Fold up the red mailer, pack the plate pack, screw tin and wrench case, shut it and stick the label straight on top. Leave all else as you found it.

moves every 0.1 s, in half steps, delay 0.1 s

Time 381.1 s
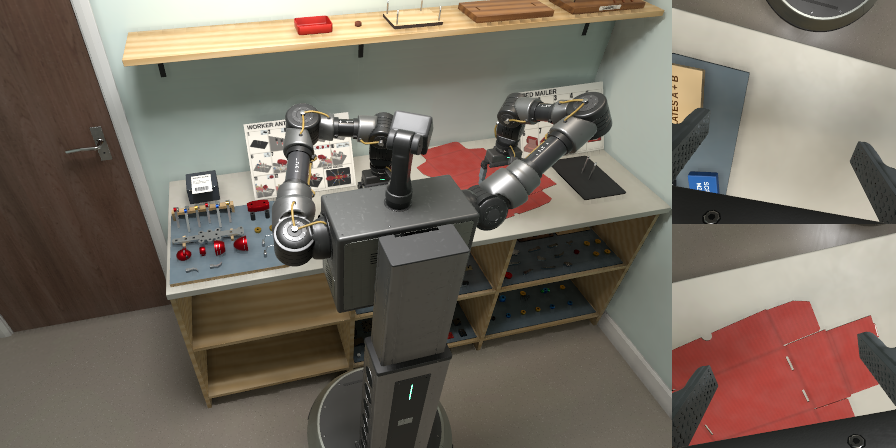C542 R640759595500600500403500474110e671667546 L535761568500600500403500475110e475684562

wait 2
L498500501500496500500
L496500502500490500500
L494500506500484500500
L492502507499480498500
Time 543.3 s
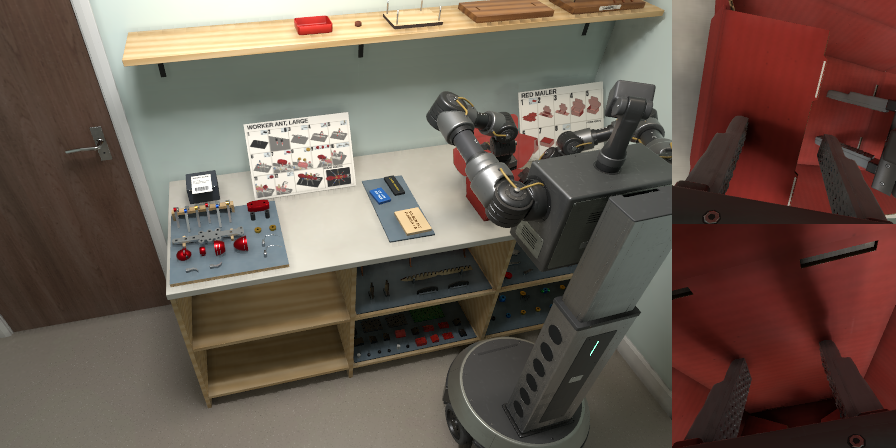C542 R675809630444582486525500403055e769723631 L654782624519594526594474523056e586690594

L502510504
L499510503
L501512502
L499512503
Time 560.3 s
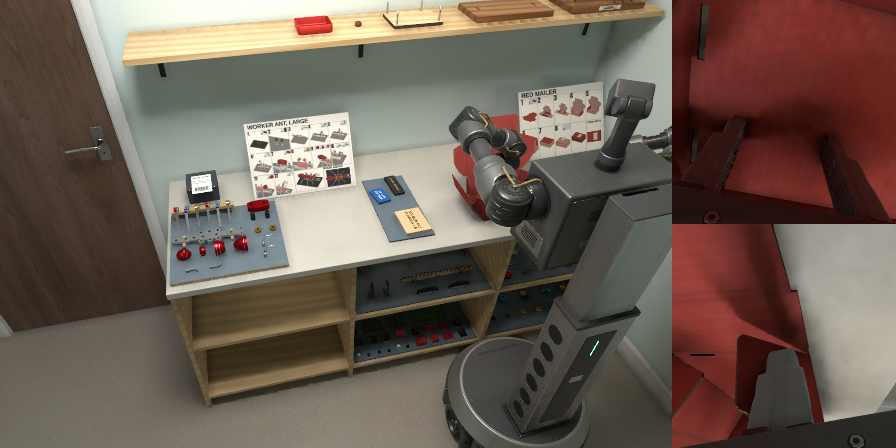C542 R709803622444583507523523405000e805720611 L655810621500600500597500524060e608707601

R479496516496500493500
R478496514495502491500
R474496510493502492500e457482533
R472496507492500493500
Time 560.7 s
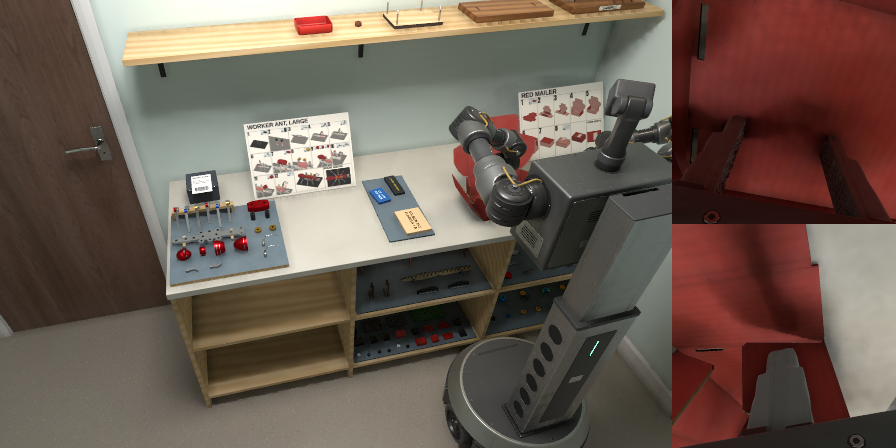C542 R704801625448586504523518404000e799718617 L655810621500600500597500524060e608707601

R472496504492500493500
R472496499493500492500
R472500495493500492500
R471500493491500491500
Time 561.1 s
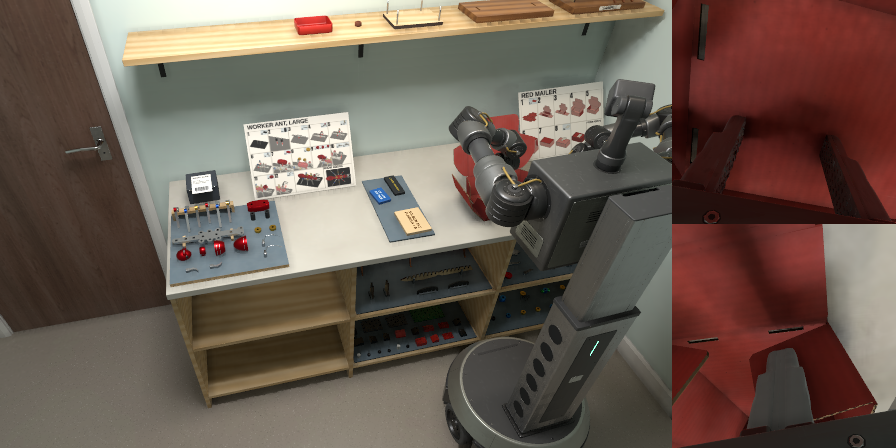C542 R698800625454589499524511404000e787714624 L655810621500600500597500524060e608707601

R472500490491500491500
R474500489492500493500
R478504489492500493500
R482506492493500492500
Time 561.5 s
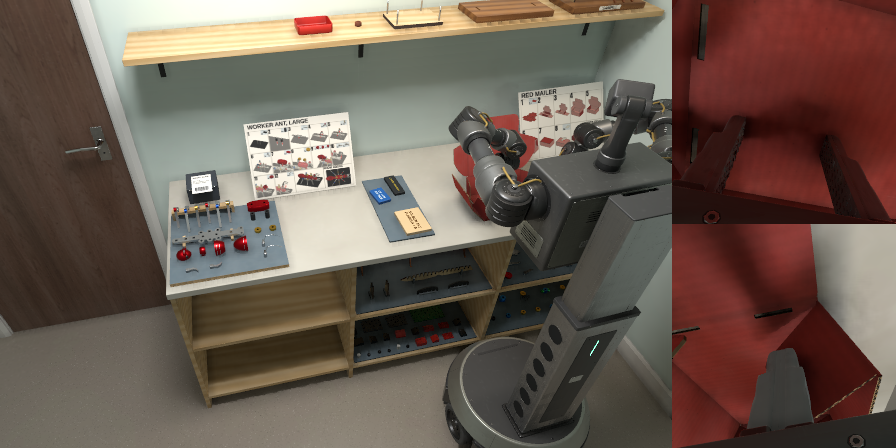C542 R693800623458591494524505403000e781713628 L655810621500600500597500524060e608707601

R485506494494500494500
R488504495
hold
hold
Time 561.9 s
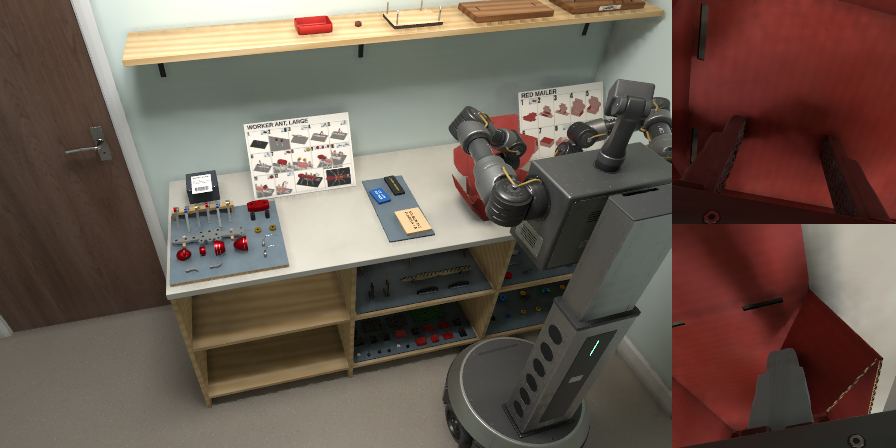C542 R690801621461592491524501403000e775713630 L655810621500600500597500524060e608707601

hold
hold
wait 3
R506500506501500502500
R515498510505500504500
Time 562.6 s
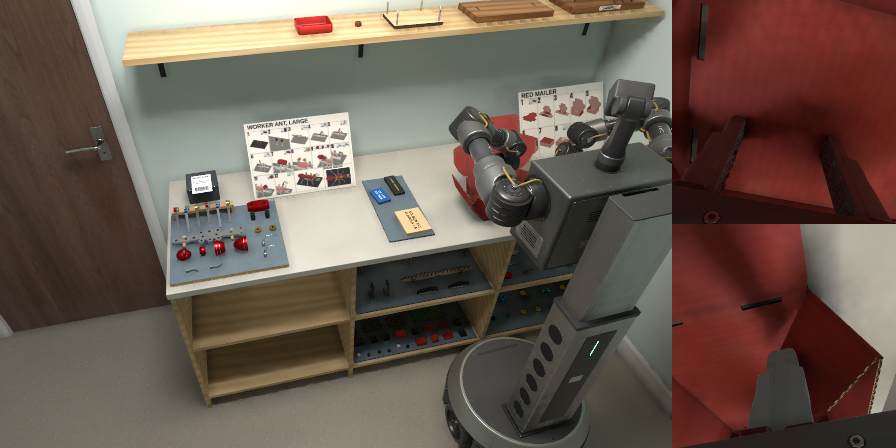C542 R690801621461592491525501403000e775713630 L655810621500600500597500524060e608707601

R527496512508500507500
R536496515510500510500
R541492516509500509500
R542488518509500504500e552488474
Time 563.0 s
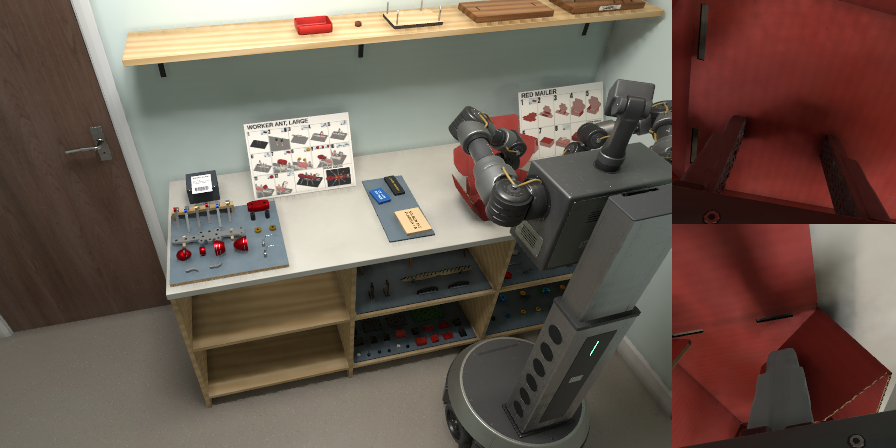C542 R697800624456590497524508403000e783714626 L655810621500600500597500524060e608707601

R537482521508500498500
R530482522505500493514
R522476524501502486508
R517474527500502479522
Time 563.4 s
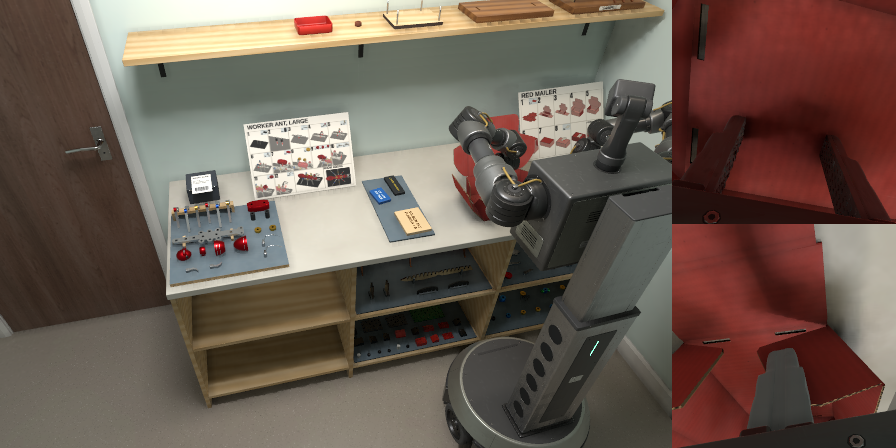C542 R705795628460591501524512404007e790709623 L655810621500600500597500524060e608707601

R504470528497502474500
R494466526496502468531
R487468526497502465500
R483472523498502467538
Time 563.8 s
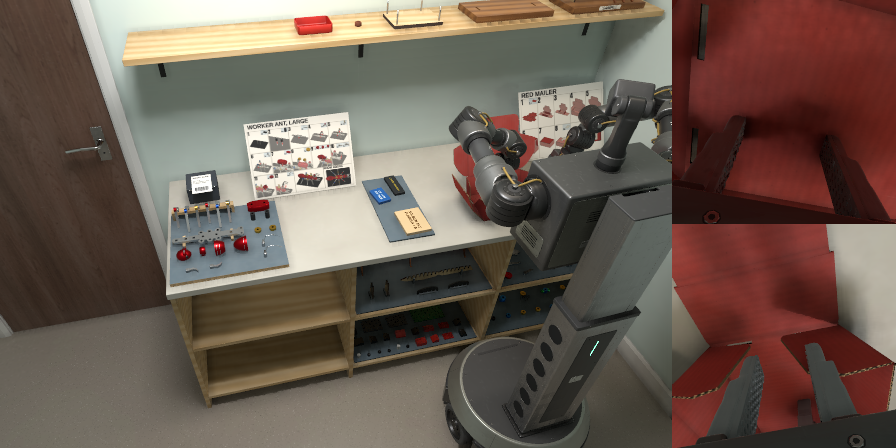C542 R705789632476597500525506403041e781701627 L655810621500600500597500524060e608707601

R478480519499502469500
R475486514501500472531
R475494509500500479500e420472512
R482498508501500486500
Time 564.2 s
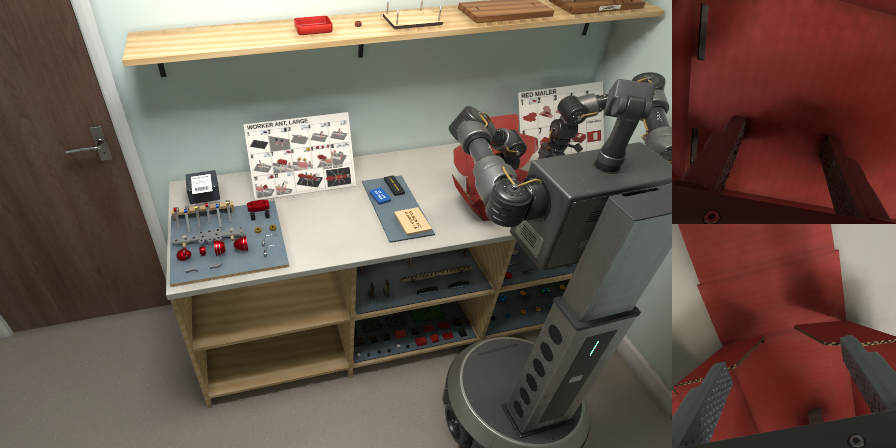C542 R701785635497600500525501403088e761692632 L655810621500600500597500524060e608707601

R491500505
hold
hold
R499504503
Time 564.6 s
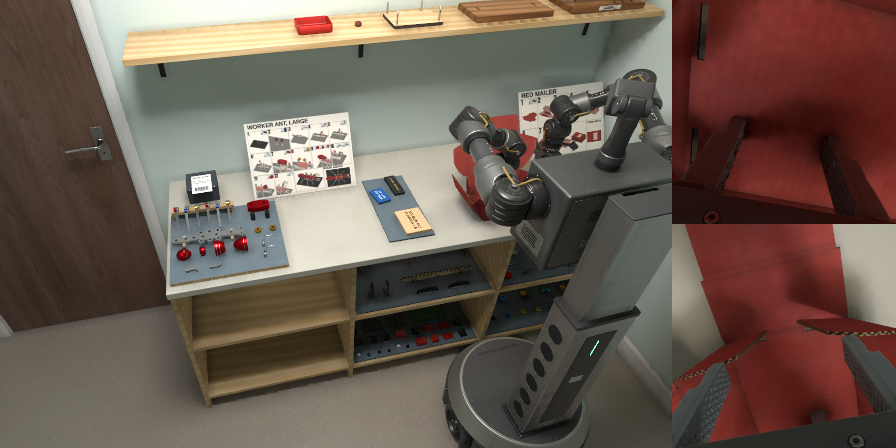C542 R699784636501600500524500403088e754690633 L655810621500600500597500524060e608707601

R497508504
R497512504
R499514503
R498516501
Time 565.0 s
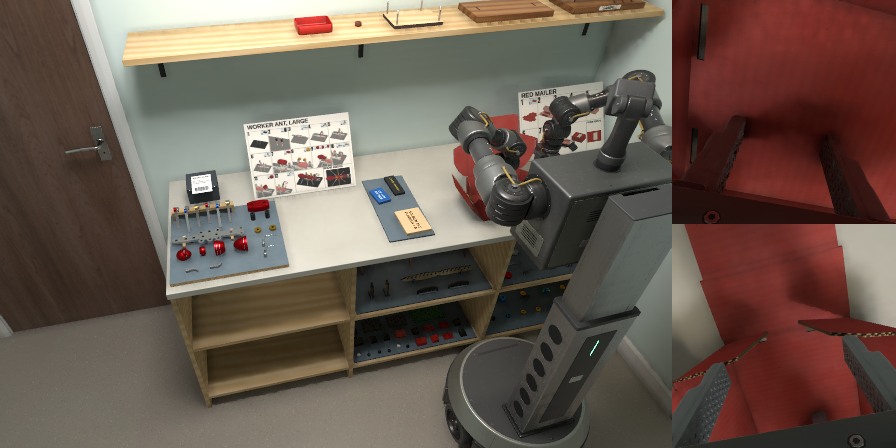C542 R699786636501600500524500403088e753691633 L655810621500600500597500524060e608707601

R498516501
R500514500
R501512502
R502512504
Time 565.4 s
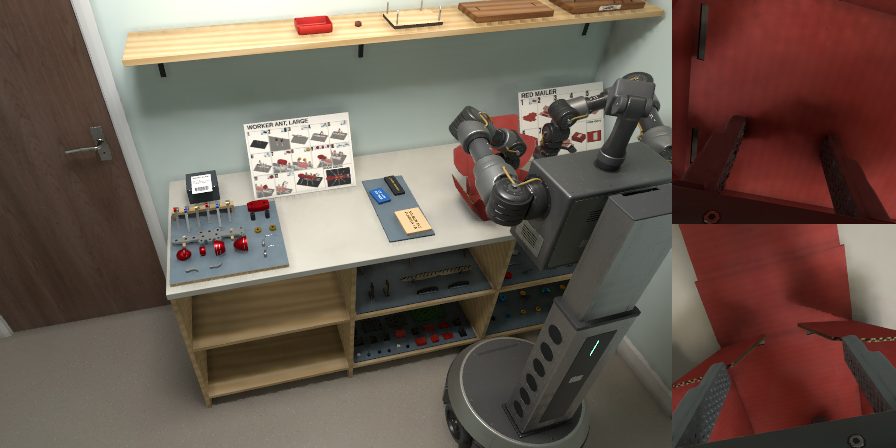C542 R699789636501600500525500403088e753693634 L655810621500600500597500524060e608706601

R500512504
R499502503
hold
hold
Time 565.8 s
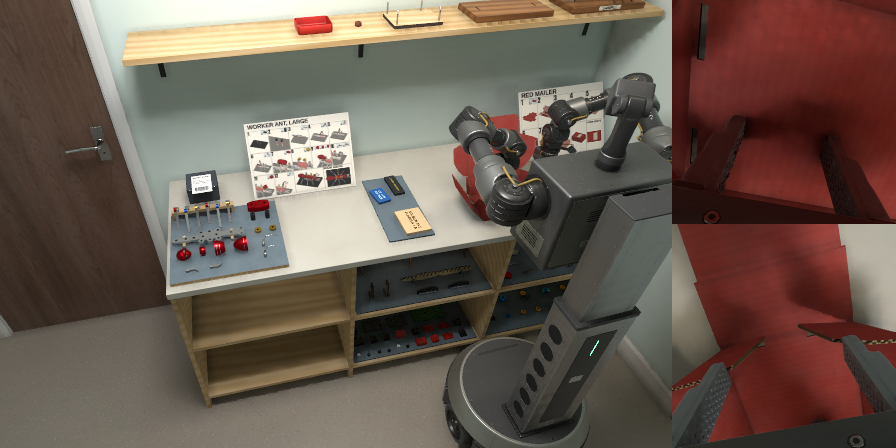C542 R699789636501600500525500403088e753693634 L655810621500600500597500524060e608707601

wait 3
R501506502
R501510502498500501494
R500512500
R500512500498502501488
R500512500
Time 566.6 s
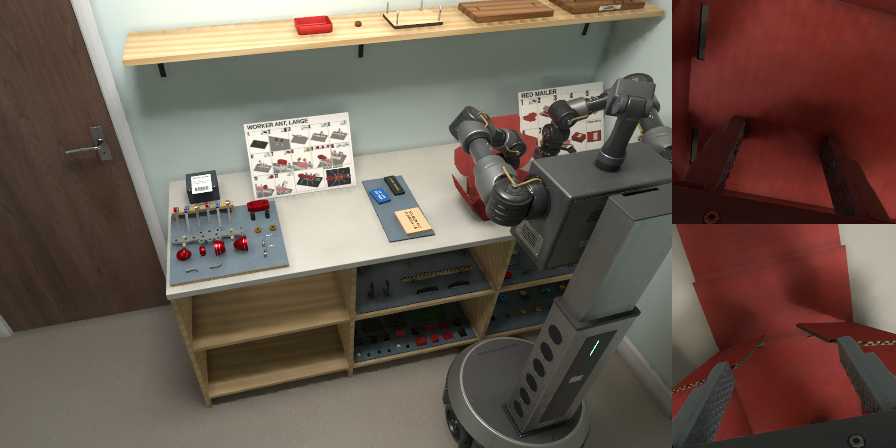C542 R699790636501600500525499403081e753694634 L655810621500600500597500524060e608707601

R500512500500500500492
hold
R499510503500500500493
R499512503
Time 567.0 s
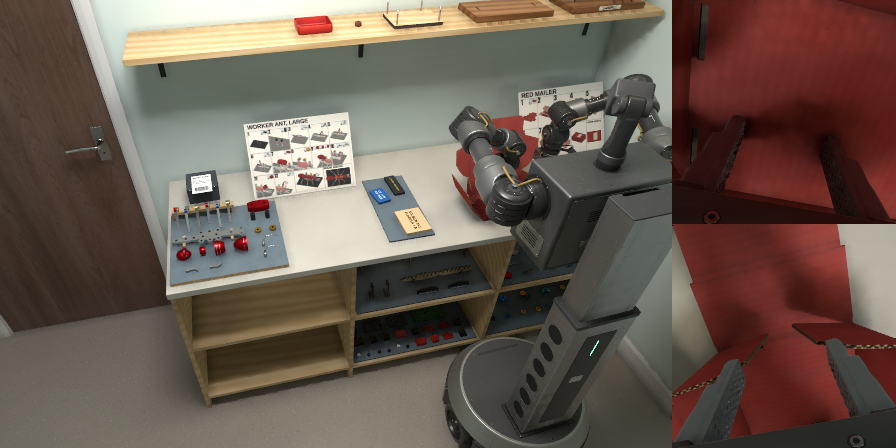C542 R699790636501600499524499403064e753694634 L655810621500600500597500524060e608707601

R499512503500500500493
R500514504
R500512504500500500493
R500514504
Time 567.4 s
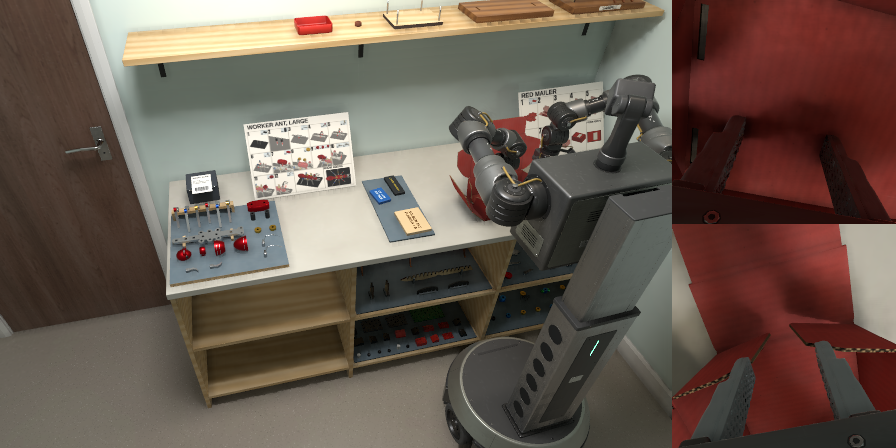C542 R699792636501600499525499403042e753696634 L655810621500600500597500524060e608707601

R502514504500500500493
R501516502
R499514503
hold
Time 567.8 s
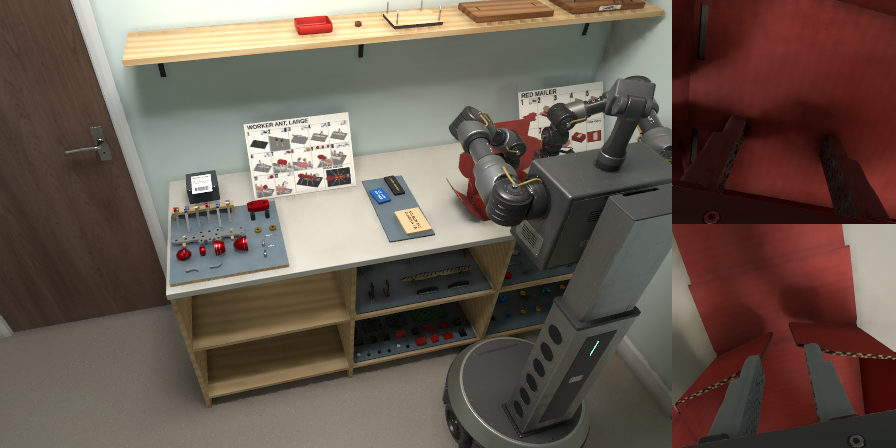C542 R699793636501600500525500403032e753696634 L655810621500600500597500524060e608707601

hold
hold
R497512499498502501503
R495512498498502501503
R490512499500500500503
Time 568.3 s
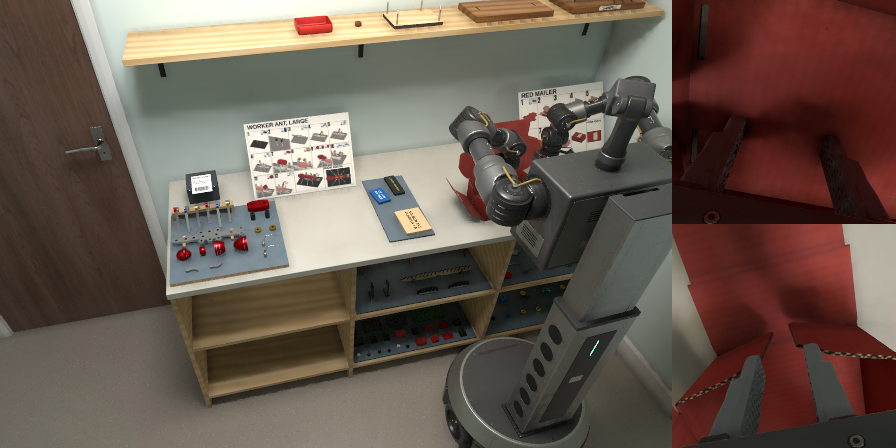C542 R699793636501600500524499403033e753696634 L655810621500600500597500524060e608707601

R487512498500500500493
R485514497
R483514498498500501500
R483512498
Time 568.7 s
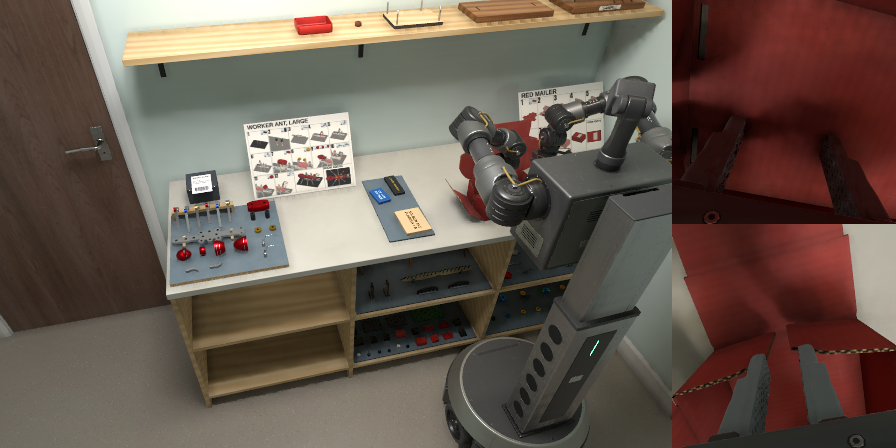C542 R696793635501600500524500403024e750697635 L655810621500600500597500524060e608707601

R485512497
R487514498
R487514498
R487514498
